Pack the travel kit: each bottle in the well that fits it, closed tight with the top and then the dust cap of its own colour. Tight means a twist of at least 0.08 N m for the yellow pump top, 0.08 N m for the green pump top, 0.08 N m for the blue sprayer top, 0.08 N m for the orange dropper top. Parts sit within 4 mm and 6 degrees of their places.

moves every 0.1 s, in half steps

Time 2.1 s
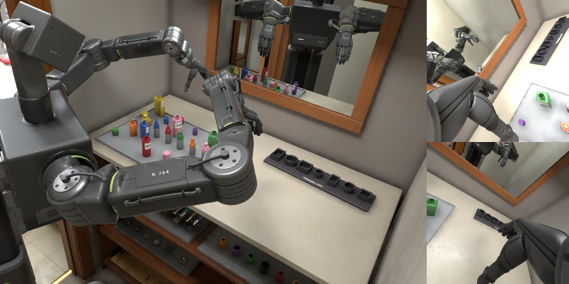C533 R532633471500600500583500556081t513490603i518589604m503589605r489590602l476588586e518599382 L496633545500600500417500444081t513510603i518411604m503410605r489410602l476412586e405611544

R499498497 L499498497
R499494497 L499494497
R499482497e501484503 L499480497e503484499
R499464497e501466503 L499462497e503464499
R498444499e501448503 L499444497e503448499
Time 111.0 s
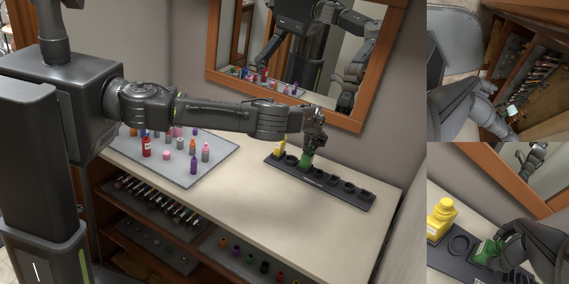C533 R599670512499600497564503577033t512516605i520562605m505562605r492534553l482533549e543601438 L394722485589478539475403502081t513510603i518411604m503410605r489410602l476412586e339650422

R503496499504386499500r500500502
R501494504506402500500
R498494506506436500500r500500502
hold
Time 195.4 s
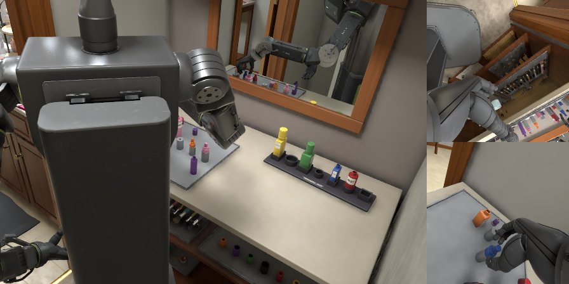C533 R457678550500600500424500565034t513517604i520563605m505563605r492534556l482533550e521634477 L420696426550478584478403488081t513510603i518411604m503410605r489410602l476412586e411624343

hold
hold
hold
hold
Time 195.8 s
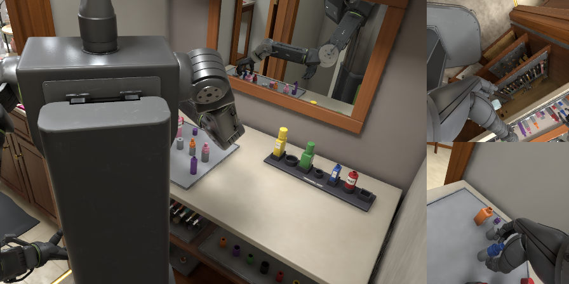C533 R457679549500600500424500565035t513516604i520563605m505564605r492534556l482533550e520634476 L420696426550478584478403488081t513510603i518411604m503410605r489410602l476412586e411624343

Rt500504500i500495500m500496500
hold
Ri500495500m500496500
Rt500503500i500495500m500496500
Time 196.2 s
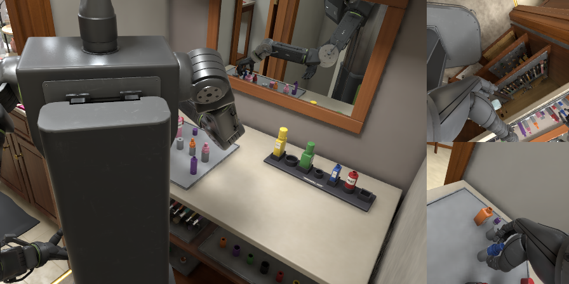C533 R457679549500600500424500565027t513519604i520558605m505560605r492534556l482533550e520634476 L420696426550478584478403487081t513510603i518411604m503410605r489410602l476412586e411624343

Ri500495500m500496500
Rt500503500i500495500m500496500
Rt500503500i500495500m500496500
Rt500503500i500495500m500496500
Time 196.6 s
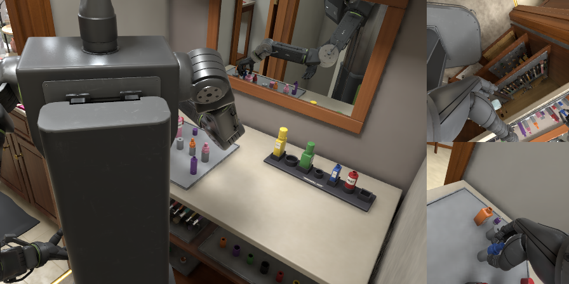C533 R457679549500600500424500565019t513522604i520552605m505555605r492534556l482533550e520634476 L420696426550478584478403488081t513510603i518411604m503410605r489410602l476412586e411624343

Rt500504500i500495500m500496500
Rt500499500i500500499m500496500
R500484500i499501499m500495500
R502460501t500505499i499496499m500499499r500500499l500500499
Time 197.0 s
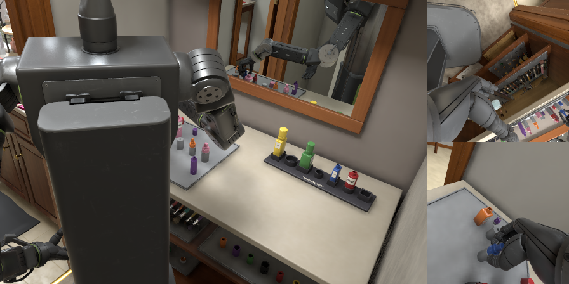C533 R457679549500600500424500565018t513521605i520551605m505551605r492534556l482533550e520634476 L420696426550478584478403487081t513510603i518411604m503410605r489410602l476412586e411624343

R504430499500502500500t501513497i499493499m500498498r500500498l500500498
R512408495500504500500r500500497
R533398487500508500500t501512497i499493498m500496498l501500498
R562402476500512500500t501512497i498492497m500495498r500500498l501501498e568476496
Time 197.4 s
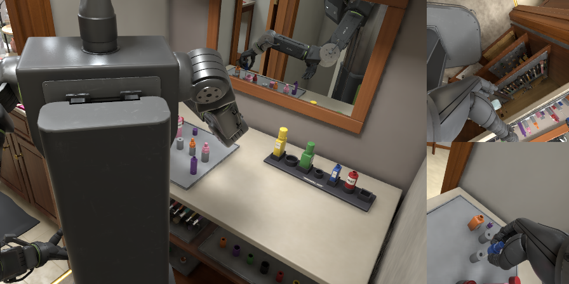C533 R458668549500600501425500566015t512524604i520550606m505551605r492534554l482533549e524632478 L420696426550478584478403487081t513510603i518411604m503410605r489410602l476412586e411624343

R595420465498514499500t502514496i498491497m500494498r500500498e600468481
R623442457498516499500t502516496i498490497r500500498l500500498e619464462
R637466453498518499500t503517495m500494497r500500498l500500498
R640484450498518499500i498490496r500500498
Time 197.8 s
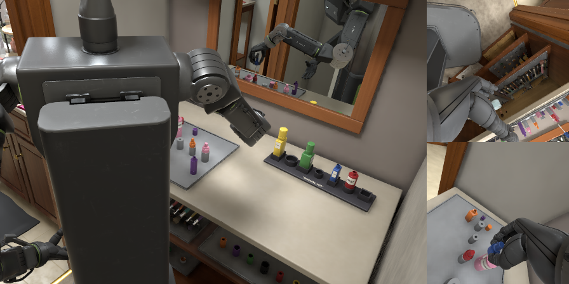C533 R476655543500600501432499573014t512524604i520550606m505551605r492534551l482533546e541627472 L420696426550478583478403487081t513510603i518411604m503410605r489410602l476412586e411624343

R640492450498518499500r500500498l500500498
R641496452498518499500
R645496454498518499500t502516495m499494498r500501498l500501498
R646498456498518499500
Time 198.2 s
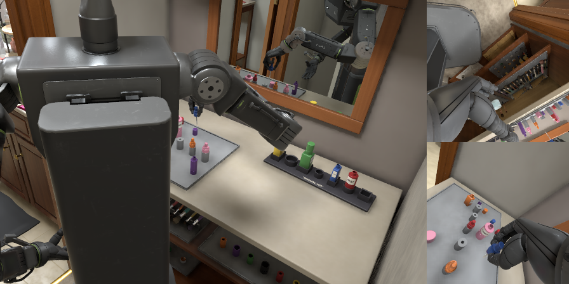C533 R499654535500600501440499580014t513524604i520549606m505551604r492534549l482533544e559619459 L420696426550478583478403487081t513510603i518411604m503410605r489410602l476412586e411624343

R645498458498518499500e576438407
R644498457498518499500e556454404
R642498457499518497500t503516495r499501499l500501500e536474400
R640498454499518497500
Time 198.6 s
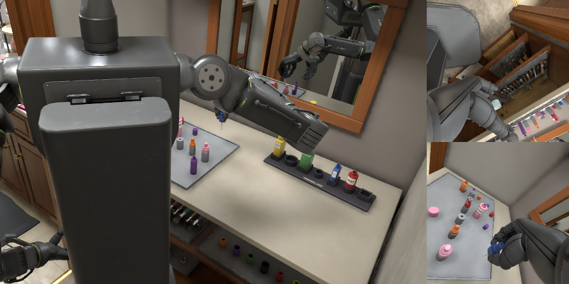C533 R520654529499600500447499585014t512524604i520549605m505551605r492535548l482534543e570611443 L420696426550478583478403487081t513510603i518411604m503410605r489410602l476412586e411624343

R638496454499520497500
R637496451499520497500e495512408
R638496454499520497500
R642498455499520497500
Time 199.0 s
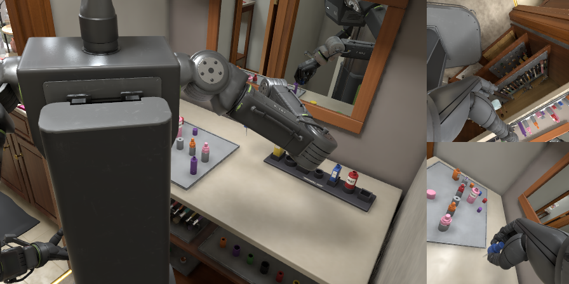C533 R542653522499600500456499590014t513524604i520550606m505551605r491536547l482535543e570612428 L420696426550478584478403487081t513510603i518411604m503410605r489410602l476412586e411624343

R645496458499520497500
R647494459499520497500
R647494459501518498500
R647496454501518498500
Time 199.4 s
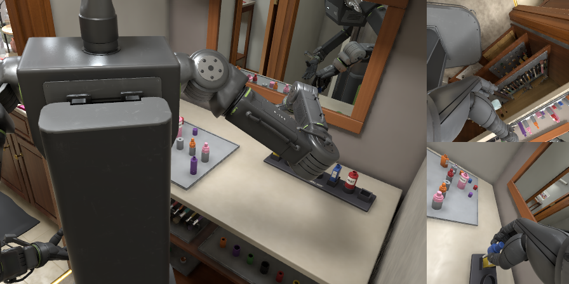C533 R568652514500600500467500594014t513524604i520550606m505551605r491536547l482535543e569612420 L420696426550478584478403487081t513510603i518411604m503410605r489410602l476412586e411624343

R645496452501518498500
R645494447498520499500
R642492449498520499500
R642494450499520497500
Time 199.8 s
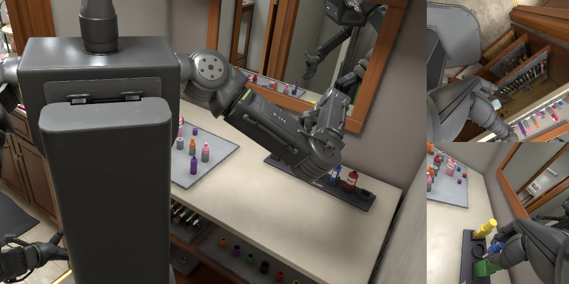C533 R592651506499600500477499597014t513524604i520550606m505551605r491536547l482535543e569611417 L420696426550478584478403487081t513510603i518411604m503410605r489410602l476412586e411624343

R640500454499516497500
R642504457e523466534
R629514463e523466547
R603530467t501516495i498489496m500495498r500501500e518474548
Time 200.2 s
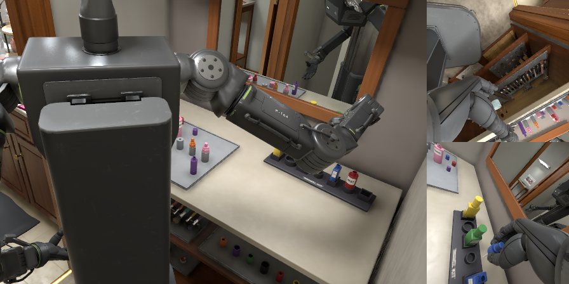C533 R614652499499600500483500599014t513524604i520550606m505551605r491536547l482535543e572607422 L420696426550478584478403487081t513510603i518411604m503410605r489410602l476412586e411624343

R569534476
R535526484
R513512492
hold
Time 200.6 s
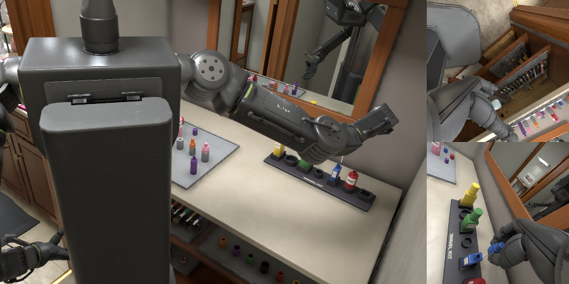C533 R623656496499600500483500599013t512524604i521549605m505551605r491536547l482535543e573605427 L420696426550478584478403487081t513510603i518411604m503410605r489410602l476412586e411624343

hold
hold
hold
hold
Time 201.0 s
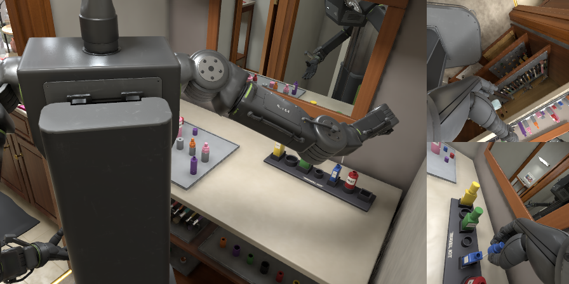C533 R623656496500600500484500599013t512524604i521549605m505551605r491536547l482535543e573605427 L420696426550478584478403487081t513510603i518411604m503410605r489410602l476412586e411624343

R497498501
R495498503
hold
Rt503516495i497488495
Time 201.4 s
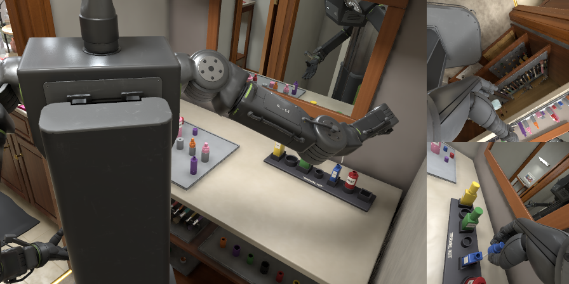C533 R623656496500600500484500599013t512524604i521549605m505551605r491536547l482535543e573605427 L420696426550478584478403487081t513510603i518411604m503410605r489410602l476412586e411624343

hold
hold
R497504497505502506500
R496510492507502513500
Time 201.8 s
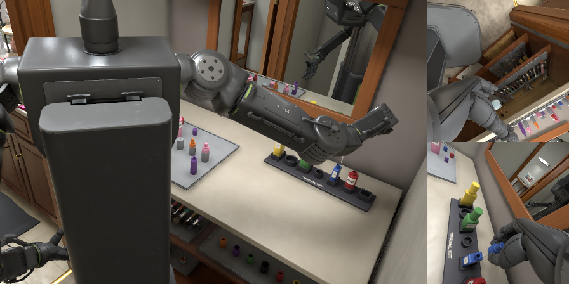C533 R623657496500600500484500599013t512524604i520549605m505551605r491536547l482535543e573606427 L420696426550478584478403487081t513510603i518411604m503410605r489410602l476412586e411624343

R496530492
R495548496504500508500
R494558500
R494554500
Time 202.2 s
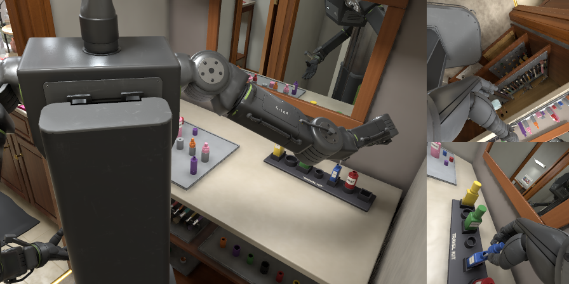C533 R623662495494600503484496599013t512524604i520549605m505551605r491536547l482535543e572608430 L420696426550478584478403487081t513510603i518411604m503410605r489410602l476412586e411624343

R496538501
hold
hold
hold
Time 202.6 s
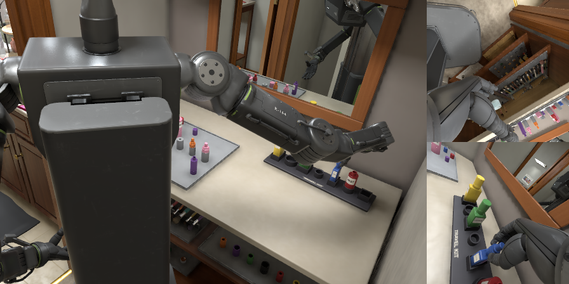C533 R622668495494600503484496599013t512524604i520549605m505551605r491536547l482535543e571610432 L420696426550478584478403487081t513510603i518411604m503410605r489410602l476412586e411624343

hold
hold
R497500501
R497504501
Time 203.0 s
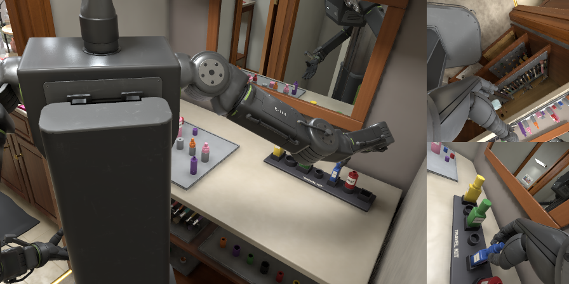C533 R622668495494600503484496599013t512524604i520549605m505551605r491536547l482535543e571610432 L420696426550478584478403487081t513510603i518411604m503410605r489410602l476412586e411624343

R498506499
R496508499
R496510499
hold
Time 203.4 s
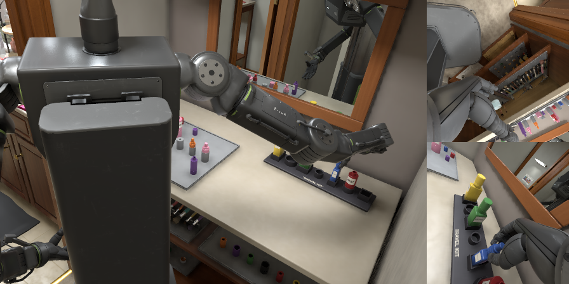C533 R622669495494600503484496599013t512524604i520549605m505551605r491536547l482535543e571610432 L420696426550478584478403487081t513510603i518411604m503410605r489410602l476412586e411624343

R498504499
R498502499
hold
R497498501
